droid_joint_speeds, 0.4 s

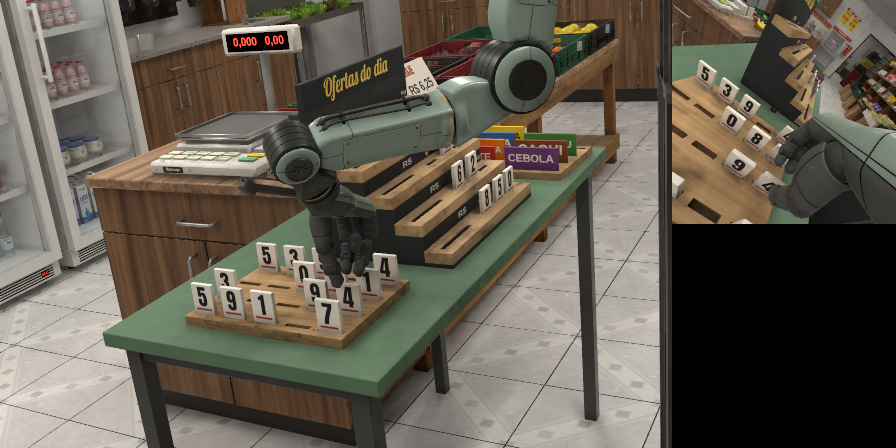R joints -31 5 82 -27 -114 131, 422 89 876, 0 0 -100, -26 -97 0, 27, tips 19 33 149, 31 79 150, 8 79 150, -13 48 80. Torso joints 843. Base. Camera 19 1319 1391, 30 -90 -32, -95 -27 -13

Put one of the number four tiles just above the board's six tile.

[0.00, 0.00, -0.08, 0.02, 0.07, 0.04, 0.76, 0.000, 0.000, 0.000, 0.000, 0.000, 0.000, 0.000, 0.000, 0.000, 0.000, 0.000, 0.000, 0.000, 0.000, 0.000, 0.000]
